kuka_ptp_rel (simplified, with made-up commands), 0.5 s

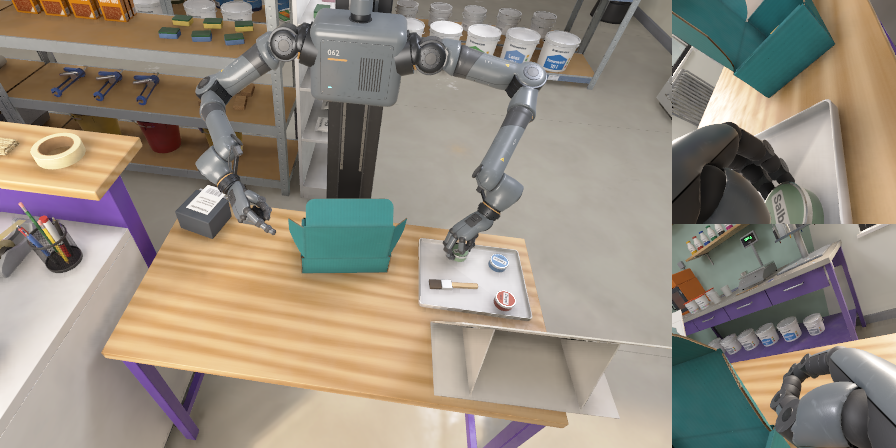R joints 13 57 -19 109 96 -38 34, 577 -163 962, -9 88 -47, 100 7 -6, 0, tips 35 77 94, 30 110 121, 6 41 65, -13 38 60. L joints 14 86 -39 107 103 -33 -56, 509 373 832, 17 9 -98, -49 87 -1, 45, tips 17 -15 123, 26 -77 125, 6 -77 124, -13 -40 62. Torso joints 672. Base. Camera 1311 75 1752, -68 -6 -73, -13 99 3

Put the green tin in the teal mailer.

R: PTP_REL {A1 0.05, A2 0.03, A3 0.02, A4 0.01, A5 0.00, A6 -0.04, A7 0.08}
L: PTP_REL {A1 0.31, A2 9.73, A3 3.05, A4 9.65, A5 2.83, A6 0.90, A7 6.55}
L: GRIP(30.3)
L: SET_ring({ring_x -0.1, ring_y 0.0, ring_z -3.0})
